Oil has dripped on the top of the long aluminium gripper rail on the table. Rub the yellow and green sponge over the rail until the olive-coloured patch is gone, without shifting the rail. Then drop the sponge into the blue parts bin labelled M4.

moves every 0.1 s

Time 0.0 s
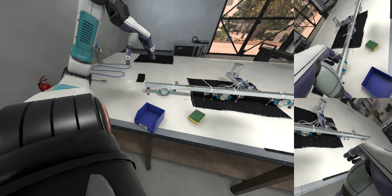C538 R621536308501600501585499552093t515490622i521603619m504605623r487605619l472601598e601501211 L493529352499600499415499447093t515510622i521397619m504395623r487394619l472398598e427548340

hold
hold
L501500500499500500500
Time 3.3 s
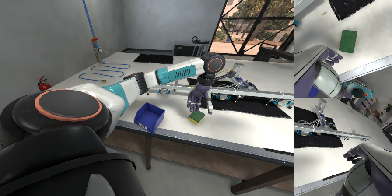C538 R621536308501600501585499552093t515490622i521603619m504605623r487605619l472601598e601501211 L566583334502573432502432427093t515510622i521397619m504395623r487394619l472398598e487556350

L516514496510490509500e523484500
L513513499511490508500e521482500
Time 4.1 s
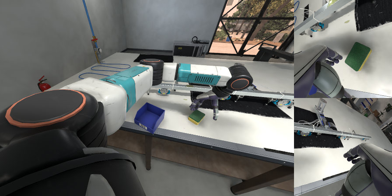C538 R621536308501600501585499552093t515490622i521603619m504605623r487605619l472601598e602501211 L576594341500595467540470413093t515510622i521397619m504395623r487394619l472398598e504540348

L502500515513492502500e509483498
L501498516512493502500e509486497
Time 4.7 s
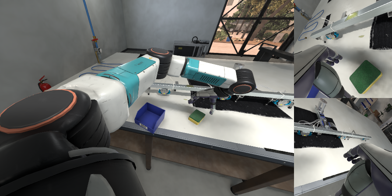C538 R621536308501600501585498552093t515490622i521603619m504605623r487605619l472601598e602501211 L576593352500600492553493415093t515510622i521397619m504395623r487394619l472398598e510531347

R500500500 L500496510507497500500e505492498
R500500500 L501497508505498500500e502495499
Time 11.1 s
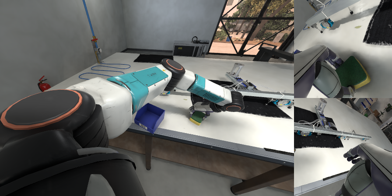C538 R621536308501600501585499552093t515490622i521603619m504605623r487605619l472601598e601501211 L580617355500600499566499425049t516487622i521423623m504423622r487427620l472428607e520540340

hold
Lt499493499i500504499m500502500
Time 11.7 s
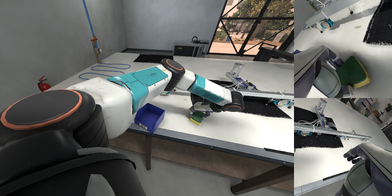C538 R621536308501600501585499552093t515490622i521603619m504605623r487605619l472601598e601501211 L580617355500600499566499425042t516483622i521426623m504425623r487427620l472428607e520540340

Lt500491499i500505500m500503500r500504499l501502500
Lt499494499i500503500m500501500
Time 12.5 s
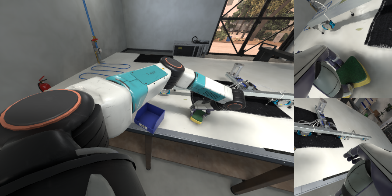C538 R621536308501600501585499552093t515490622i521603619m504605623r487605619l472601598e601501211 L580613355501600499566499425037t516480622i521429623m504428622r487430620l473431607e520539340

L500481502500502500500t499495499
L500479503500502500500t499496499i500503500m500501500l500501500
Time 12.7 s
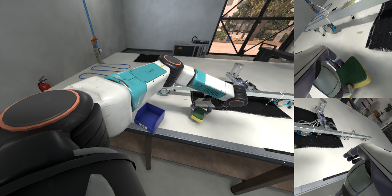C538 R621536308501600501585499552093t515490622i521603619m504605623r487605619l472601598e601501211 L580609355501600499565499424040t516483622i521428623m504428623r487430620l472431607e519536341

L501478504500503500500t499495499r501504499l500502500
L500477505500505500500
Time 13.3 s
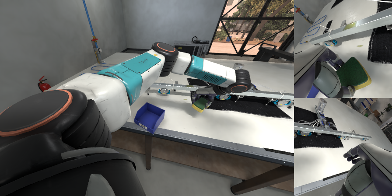C538 R621536308501600501585499552093t515490622i521603619m504605623r487605619l472601598e601501211 L580594361501600499553499415044t515487623i521427624m504427623r488431620l472432607e513527345

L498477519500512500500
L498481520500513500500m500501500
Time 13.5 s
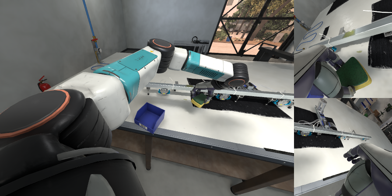C538 R621536308501600501585499552093t515490622i521603619m504605623r487605619l472601598e601501211 L579588366500600499543499410045t516487623i521427624m504427623r488431620l472432607e510524347

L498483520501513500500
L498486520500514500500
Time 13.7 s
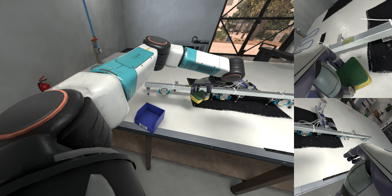C538 R621536308501600501585499552093t515490622i521603619m504605623r487605619l472601598e601501211 L578585371500600499533499406045t516487623i521427624m504427623r488431620l472432607e507522348

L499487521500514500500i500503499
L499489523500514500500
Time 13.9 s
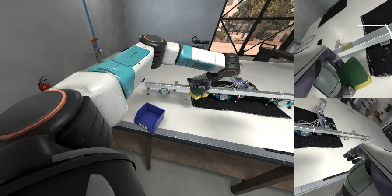C538 R621536308501600501585499552093t515490622i521603619m504605623r487605619l472601598e601501211 L578582376500600499522499403045t516487623i521427623m504427623r488431620l472432607e503521349

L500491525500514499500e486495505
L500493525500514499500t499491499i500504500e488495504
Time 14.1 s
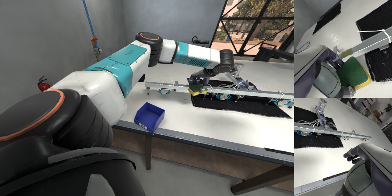C538 R621536308501600501585499552093t515490622i521603619m504605623r487605619l472601598e601500211 L578580381500600498512498401045t516487623i521427623m504427623r488431620l472432607e500519350

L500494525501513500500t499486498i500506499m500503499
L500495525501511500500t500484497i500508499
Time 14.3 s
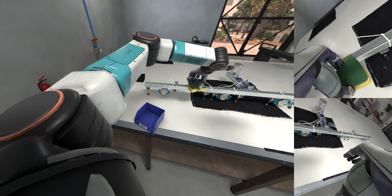C538 R621536308501600501585498552093t515490622i521603619m504605623r487605619l472601598e601501211 L578579387499600499502499400043t516485623i521428623m504428623r488431620l472432607e498519351

L500499524500509500500t500486498i500507499
L501501524500508499500t499489499i500505500m500502500
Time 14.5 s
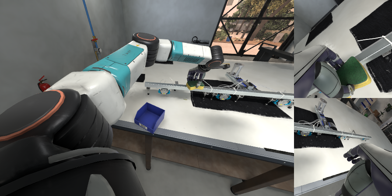C538 R621536308501600501585499552093t515490622i521603619m504605623r487605619l472601598e601501211 L578579393499600499495499400040t516483622i521429623m504428622r488431620l472432607e497520351

L501503523500507499500t499491499i499504500
L501505522500505500500t499493499i499503500m500501500
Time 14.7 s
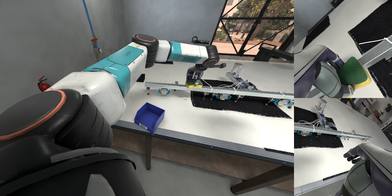C538 R621536308501600501585499552093t515490622i521603619m504605623r487605619l472601598e601501211 L578580397500600499491498400040t516484623i521428623m504428623r488431620l472432607e497521352

L501506520501504500500r500504500
L502506518501504499500t499493499
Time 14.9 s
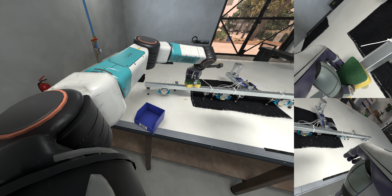C538 R621536308501600501585499552093t515490622i521603619m504605623r487605619l472601598e601501211 L578581402499600499488499401042t516484623i521428623m504428623r488431620l472432607e498523351

L501506515500503499500t499493499
L500505512500502500500t499493499
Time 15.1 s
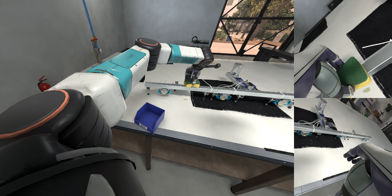C538 R621536308501600501585498552093t515490622i521603619m504605623r487605619l472601598e601501211 L579583406500600498485498401042t516485623i520428623m504428623r487432620l472432607e499524351

L500503509t499493499
R500499499 L500501504i500503500
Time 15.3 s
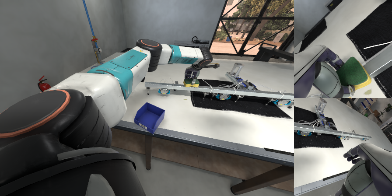C538 R621536308501600501585499552093t515490622i521603619m504605623r487605619l472601598e601501211 L579584408499600499484499401043t516486623i520428623m504428623r487432620l472432607e500525351

Lt499493499
hold
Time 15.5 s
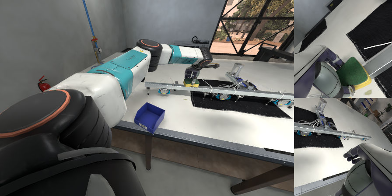C538 R621536308501600501585499552093t515490622i521603619m504605623r487605619l472601598e601501211 L579584408499600499484499401043t516486623i521427624m504428623r487432620l472432607e500525351

hold
L500501500
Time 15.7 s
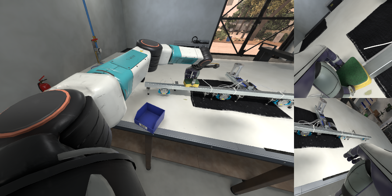C538 R621536308501600501585499552093t515490622i521603619m504605623r487605619l472601598e601501211 L579584408499600499484499401044t516486623i521427624m504428623r487432620l472432607e500525351

L500504500
L500507499
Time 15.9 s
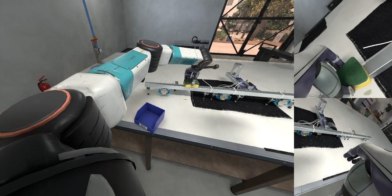C538 R621536308501600501585499552093t515490622i521603619m504605623r487605619l472601598e601501211 L579585408499600499484499401044t516486623i521427624m504428623r487432620l472432607e500526351

L500506499
L500504500
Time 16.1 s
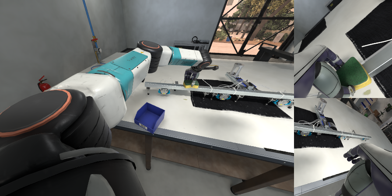C538 R621536308501600501585499552093t515490622i521603619m504605623r487605619l472601598e601501211 L579587408499600499484499401044t516486623i521427624m504428623r487432620l472432607e500526351

L499502500
L499502499
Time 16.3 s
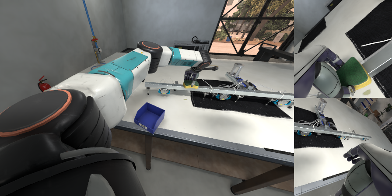C538 R621536308501600501585499552093t515490622i521603619m504605623r487605619l472601598e601501211 L579587408500600499484499401044t516486623i521427624m504428623r487432620l472432607e500527351

hold
L500501500
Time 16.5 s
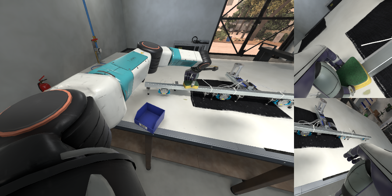C538 R621536308501600501585499552093t515490622i521603619m504605623r487605619l472601598e601501211 L579588408500600499484499401044t516486623i521427624m504428623r487432620l472432607e500527351

L500502500
hold
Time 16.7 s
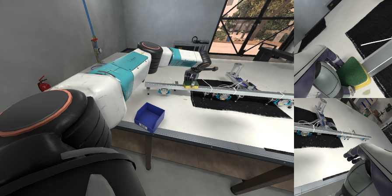C538 R621536308501600501585499552093t515490622i521603619m504605623r487605619l472601598e601501211 L579588408499600499484499401044t516486623i521427624m504428623r487432620l472432607e501527351

L499501499
hold
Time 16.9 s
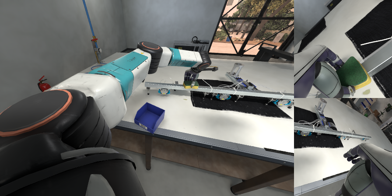C538 R621536308501600501585499552093t515490622i521603619m504605623r487605619l472601598e601501211 L579588408500600499484499401044t516486623i521427624m504428623r487432620l472432607e500527351

L500501500
hold
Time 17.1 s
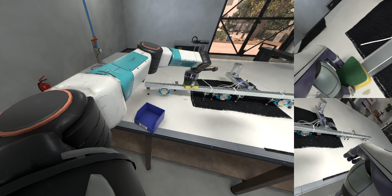C538 R621536308501600501585499552093t515490622i521603619m504605623r487605619l472601598e601501211 L579588408499600499484499401044t516486623i521427624m504428623r487432620l472432607e501527351

hold
hold
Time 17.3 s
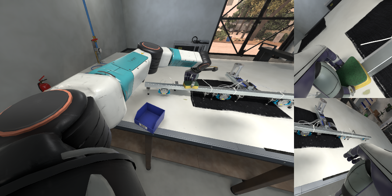C538 R621536308501600501585499552093t515490622i521603619m504605623r487605619l472601598e601501211 L579588408499600499484499401044t516486623i521427624m504428623r487432620l472432607e501527351

L508500498
L517500497
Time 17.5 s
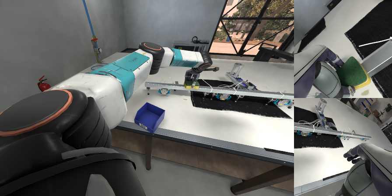C538 R621536308501600501585498552093t515490622i521603619m504605623r487605619l472601598e602501211 L582588407500600499484499401044t516486623i521427624m504428623r487432620l472432607e502527350

L521501496
L520501496
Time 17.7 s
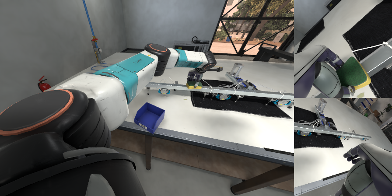C538 R621536308501600501585499552093t515490622i521603619m504605623r487605619l472601598e601501211 L585588407499600499484499401044t516486623i521427624m504428623r487432620l472432607e507528348

L508501499
L494501501
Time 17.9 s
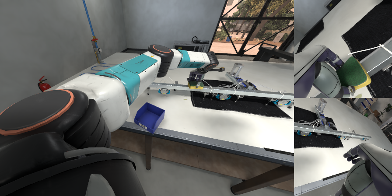C538 R621536308501600501585499552093t515490622i521603619m504605623r487605619l472601598e601501211 L587589406499600499484499401044t516486623i521427624m504428623r487432620l472432607e510529347

L484501503
L478501504
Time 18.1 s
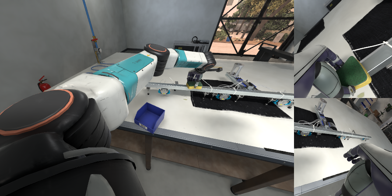C538 R621536308501600501585499552093t515490622i521603619m504605623r487605619l472601598e601501211 L584589407500600499484499401044t516486623i521427624m504428623r487432620l472432607e507528348

L475501504
L474501505
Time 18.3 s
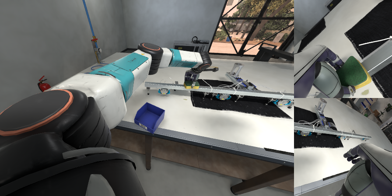C538 R621536308501600501585499552093t515490622i521603619m504605623r487605619l472601598e601501211 L578589407500600499484499401044t516486623i521427624m504428623r487432620l472432607e501528351

L475501505500500500500
L476501504
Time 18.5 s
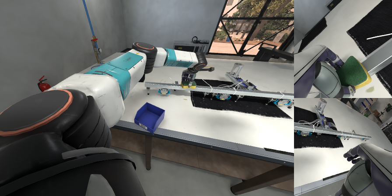C538 R621536308501600501585499552093t515490622i521603619m504605623r487605619l472601598e601501211 L574589408500600499484499401044t516486623i521427624m504428623r487432620l472432607e496528352

L480501503
L484501503
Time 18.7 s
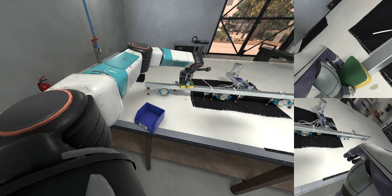C538 R621536308501600501585499552093t515490622i521603619m504605623r487605619l472601598e602501211 L570589409500600499484499401044t516486623i521427624m504428623r487432620l472432607e491528353

L495501502
L506501500
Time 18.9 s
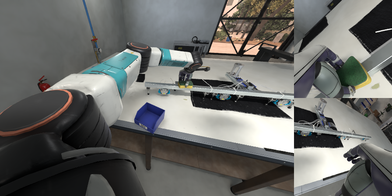C538 R621536308501600501585499552093t515490622i521603619m504605623r487605619l472601598e602501211 L570589409500600499484499401044t516486623i520427624m504428623r487432620l472432607e490528354

L514501498
L519501496
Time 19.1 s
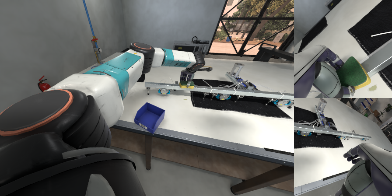C538 R621536308501600501585498552093t515490622i521603619m504605623r487605619l472601598e602501211 L573589409500600499484499401044t515486623i520427624m504428623r487432620l472432607e493528353

L522501496
L523501496
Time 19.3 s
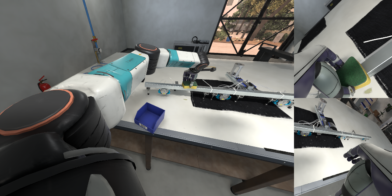C538 R621536308501600501585498552093t515490622i521603619m504605623r487605619l472601598e602501211 L578589408500600499484499401044t515486623i520427624m504428623r487432620l472432607e498529351

L523501495
L521501496
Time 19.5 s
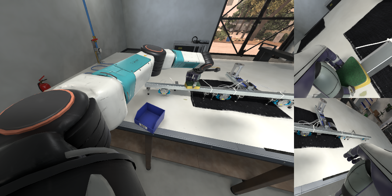C538 R621536308501600501585498552093t515490622i521603619m504605623r487605619l472601598e602501211 L582589407500600499484499401044t515486623i520427624m504428623r487432620l472432607e504529349

L518501497
L513501498
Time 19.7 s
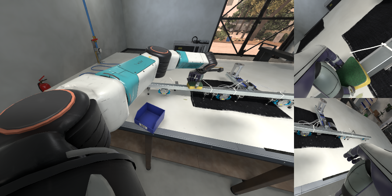C538 R621536308501600501585498552093t515490622i521603619m504605623r487605619l472601598e601501211 L587589406500600499484499401044t515486623i520427624m504428623r487432620l472432607e508530347

L503501499
L492501501
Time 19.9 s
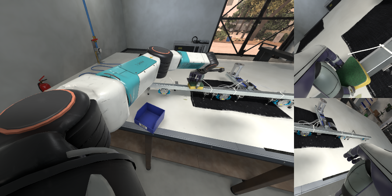C538 R621536308501600501585499552093t515490622i521603619m504605623r487605619l472601598e601501211 L587589406500600499484499401044t516486623i520427624m504428623r487432620l472432607e510530347

L484501503
L479501504
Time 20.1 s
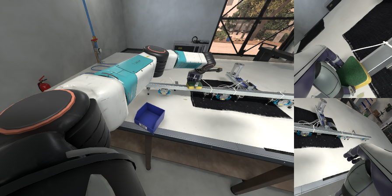C538 R621536308501600501585499552093t515490622i521603619m504605623r487605619l472601598e601501211 L584589407500600499484499401044t516486623i521427624m504428623r487432620l472432607e506530348

L475501505
L474501505500500500500
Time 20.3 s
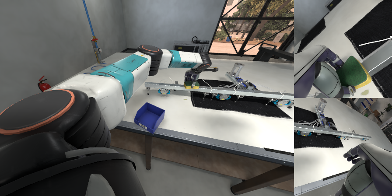C538 R621536308501600501585499552093t515490622i521603619m504605623r487605619l472601598e601501211 L578589408500600499484499401044t516486623i521427624m504428623r487432620l472432607e501529351

L475501505
L476501504
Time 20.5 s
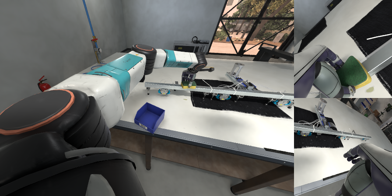C538 R621536308501600501585499552093t515490622i521603619m504605623r487605619l472601598e601501211 L574589408500600499484499401044t516486623i521427624m504428623r487432620l472432607e495529352

L480501503
L484501503
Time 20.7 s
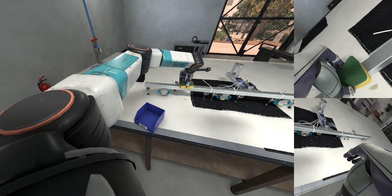C538 R621536308501600501585499552093t515490622i521603619m504605623r487605619l472601598e602501211 L570589409500600499484499401044t516486623i521427624m504428623r487432620l472432607e491529353

L490501502
L495501501
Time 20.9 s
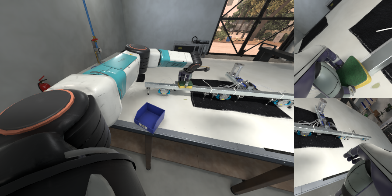C538 R621536308501600501585499552093t515490622i521603619m504605623r487605619l472601598e601501211 L569589409500600499484499401044t516486623i521427624m504428623r487432620l472432607e489529354

hold
hold
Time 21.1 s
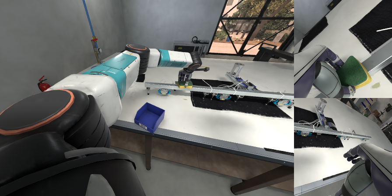C538 R621536308501600501585499552093t515490622i521603619m504605623r487605619l472601598e601501211 L569589409500600499484499401044t516486623i521427624m504428623r487432620l472432607e489529354

L498501501
L502501500
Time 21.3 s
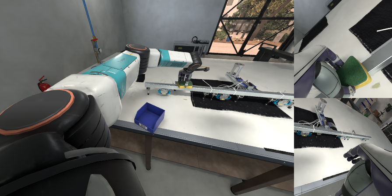C538 R621536308501600501585499552093t515490622i521603619m504605623r487605619l472601598e601501211 L569589409500600499484499401044t516486623i521427624m504428623r487432620l472432607e489529354

L508501499
L514501498
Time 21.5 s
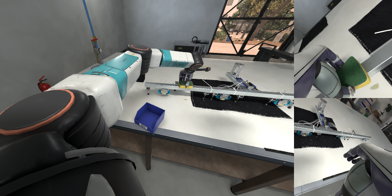C538 R621536308501600501585498552093t515490622i521603619m504605623r487605619l472601598e602501211 L571589409500600499484499401044t516486623i520427624m504428623r487432620l472432607e491529354

L519501497
L522501496
